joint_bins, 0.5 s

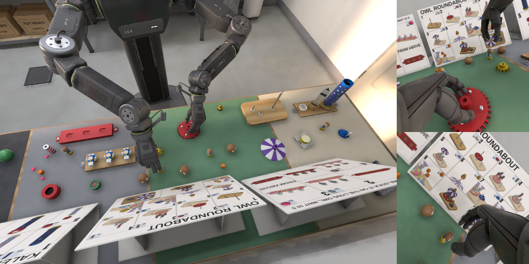R joints 94 18 -108 60 -109 53 -123, 709 -114 90, -1 0 -100, 100 -7 -1, 36, tips 12 15 104, 20 63 105, 5 64 105, -8 34 56, -18 32 50. L joints 71 38 -89 99 43 -48 84, 577 54 28, 0 -42 -91, -100 -1 0, 35, tips 12 -16 104, 20 -63 105, 5 -63 105, -8 -34 55, -18 -33 50. Torso joints 635. Base. Camera 982 -77 726, -45 20 -87, 36 93 3

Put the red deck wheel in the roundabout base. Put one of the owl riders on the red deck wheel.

125 126 128 124 128 126 127 114 128 128 128 128 128 128 128 128 128 128 128 128 128 128 128 127 128 128 127 127 129 128 112 128 128 128 128 128 128 128 128 128 128 128 128 128 128 128 128 128 128 128
